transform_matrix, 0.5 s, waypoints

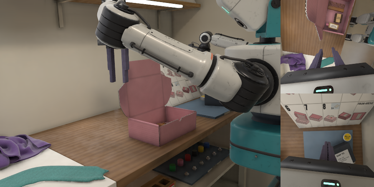R 564 -454 138, 25 -6 -97, -22 -98 1, 1. L 491 204 256, 0 0 -100, -95 -32 0, 39. Base. Camera -168 806 380, 67 -72 -20, -74 -67 -4
right matrix: 0.944 -0.218 0.247 0.564 -0.209 -0.976 -0.064 -0.454 0.255 0.008 -0.967 0.138; gripper: 0.001
left matrix: 0.317 -0.949 0.004 0.491 -0.949 -0.317 0.001 0.204 0.000 -0.005 -1.000 0.256; gripper: 0.039
base: 0.000 0.000 0.000

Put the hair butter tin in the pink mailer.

right matrix: 0.948 -0.234 0.215 0.575 -0.229 -0.972 -0.049 -0.522 0.221 -0.003 -0.975 0.126; gripper: 0.062
